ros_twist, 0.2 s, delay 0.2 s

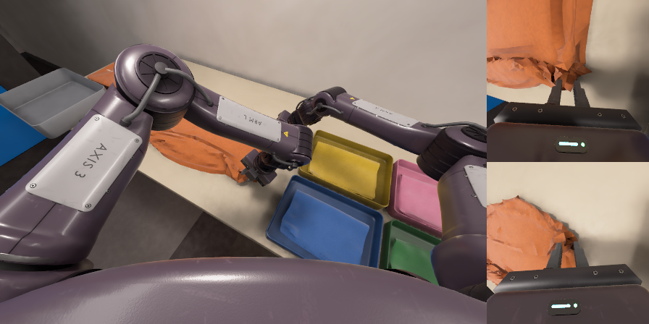R 673 -155 46, 43 31 -85, -27 -85 -45, 22. L 451 -15 45, 22 37 -90, -63 -65 -42, 22. Base. Head 0 55. Camera 129 -2 598, 57 0 -82, 0 -100 0

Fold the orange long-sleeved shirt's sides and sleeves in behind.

right_twist: {linear: {x: -0.014, y: -0.023, z: 0.110}, angular: {x: -0.15, y: 0.20, z: -0.21}}
right_gripper: {position: 0.022}
left_twist: {linear: {x: -0.002, y: -0.004, z: 0.113}, angular: {x: -0.34, y: 0.23, z: -0.13}}
left_gripper: {position: 0.022}
cmd_vel: {linear: {x: 0.000, y: 0.000}, angular: {z: 0.00}}
head: {pan: 0.00, tilt: 0.00}
